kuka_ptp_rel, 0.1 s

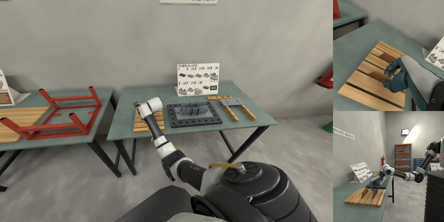R joints 32 0 83 -7 -75 29, 615 -239 58, 9 19 -98, 90 -43 -1, 15, tips 15 31 124, 24 60 125, 6 61 125, -10 40 66, -21 39 60. Torso joints 373. Base. Head -32 42. Camera 74 -47 636, 61 -39 -68, -53 -85 1

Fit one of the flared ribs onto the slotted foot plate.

PTP_REL {A1 -0.12, A2 -0.21, A3 0.01, A4 -0.72, A5 0.15, A6 -0.22}
GRIP(6.3)
SET_thumb({thumb_x 0.1, thumb_y 1.0, thumb_z 0.0})
